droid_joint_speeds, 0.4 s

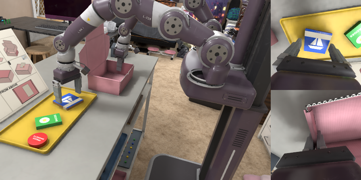R joints -7 41 19 92 -2 24 7, 495 -139 843, 7 0 -100, -2 100 0, 13. L joints 6 66 -3 70 0 47 -22, 583 244 843, -1 0 -100, 27 96 0, 94. Torso joints 695. Base. Camera 151 875 1283, 20 -86 -47, -96 -28 10

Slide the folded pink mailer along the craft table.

[0.01, -0.01, 0.00, 0.01, 0.00, 0.00, -0.01, 1.00, 0.00, 0.00, 0.00, 0.00, 0.00, 0.00, 0.00, 0.00, 0.000, 0.000, 0.000, 0.000]
